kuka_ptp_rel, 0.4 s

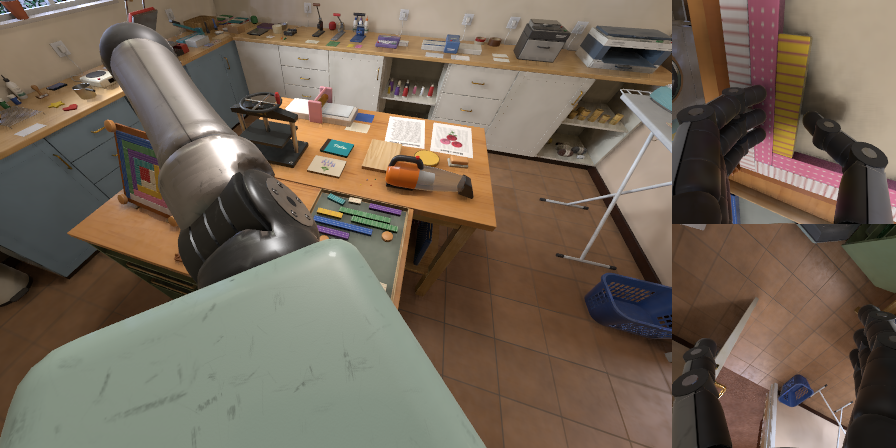R joints -3 135 20 123 -72 44 50, 389 -357 443, 0 0 -100, 0 100 0, 126, tips 0 -75 145, 23 74 147, 0 74 147, -23 74 147. L joints 34 111 -118 92 -23 25 -57, -52 636 38, -20 -24 -95, 62 72 -31, 34, tips 0 27 145, 23 -25 147, 0 -25 146, -23 -25 147. Torso joints 866. Base. Head 64 52. Camera 84 68 727, 27 55 -79, 90 -44 0

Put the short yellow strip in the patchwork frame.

L: PTP_REL {A1 -0.40, A2 8.73, A3 1.14, A4 8.31, A5 2.84, A6 -5.09, A7 -1.52}
L: GRIP(34.1)
